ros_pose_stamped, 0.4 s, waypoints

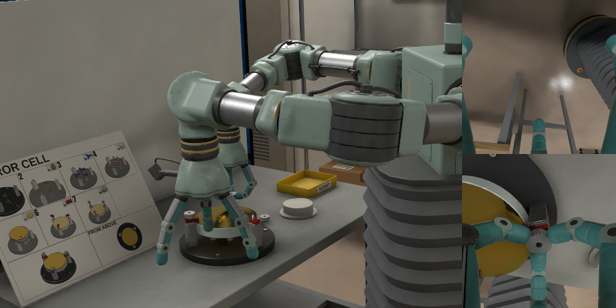R 489 -274 89, 0 0 -100, -82 -57 0, 20, tips 0 -18 131, 16 9 132, -16 8 131. L 535 284 213, 0 0 -100, 0 -100 0, 142, tips 0 82 147, 71 -41 147, -71 -41 147. Base. Camera 491 1294 647, 0 -96 -27, -100 2 -6
right_pose: {position: {x: 0.4895, y: -0.2742, z: 0.0893}, orientation: {x: -0.886, y: 0.463, z: 0.002, w: 0.002}}
right_gripper: {position: 0.0201}
right_thumb: {thumb_x: 0.0000, thumb_y: -0.0183, thumb_z: 0.1315}
right_index: {index_x: 0.0159, index_y: 0.0088, index_z: 0.1316}
right_middle: {middle_x: -0.0156, middle_y: 0.0082, middle_z: 0.1315}
left_pose: {position: {x: 0.5351, y: 0.2842, z: 0.2131}, orientation: {x: 1.000, y: 0.000, z: -0.001, w: 0.000}}
left_gripper: {position: 0.1421}
left_thumb: {thumb_x: 0.0000, thumb_y: 0.0820, thumb_z: 0.1466}
left_index: {index_x: 0.0711, index_y: -0.0411, index_z: 0.1465}
left_middle: {middle_x: -0.0711, middle_y: -0.0410, middle_z: 0.1465}
base: {forward: 0.0000, left: 0.0000, turn_left: 0.000}

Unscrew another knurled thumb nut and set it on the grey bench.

right_pose: {position: {x: 0.4898, y: -0.2740, z: 0.0890}, orientation: {x: -0.998, y: -0.056, z: -0.001, w: 0.000}}
right_gripper: {position: 0.0052}
right_thumb: {thumb_x: 0.0000, thumb_y: -0.0143, thumb_z: 0.1287}
right_index: {index_x: 0.0087, index_y: 0.0037, index_z: 0.1270}
right_middle: {middle_x: -0.0074, middle_y: 0.0054, middle_z: 0.1269}
left_pose: {position: {x: 0.5350, y: 0.2843, z: 0.2132}, orientation: {x: 1.000, y: 0.000, z: -0.001, w: 0.001}}
base: {forward: 0.0000, left: 0.0003, turn_left: 0.001}
